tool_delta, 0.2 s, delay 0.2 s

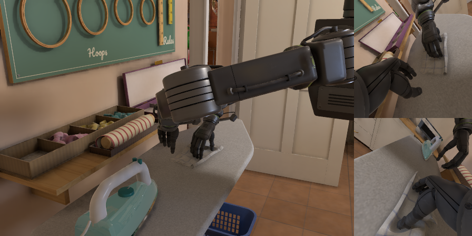R 105 475 1060, -2 100 -2, -58 -3 -81, 79, tips 13 -12 102, 17 80 105, 3 80 105, -11 80 103, -23 81 89. L -17 397 934, -1 100 8, 8 9 -99, 30, tips 12 -18 105, 18 -60 105, 3 -61 105, -11 -61 102, -23 -63 92. Base. Camera 1366, 0 30 95, 100 0 0

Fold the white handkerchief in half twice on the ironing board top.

R500498502500500500499t500506502i500502500m501505501r500503500l500502499 L500500500500500500501t500500500i500500500m500501500r500501500l500500500 B500500500
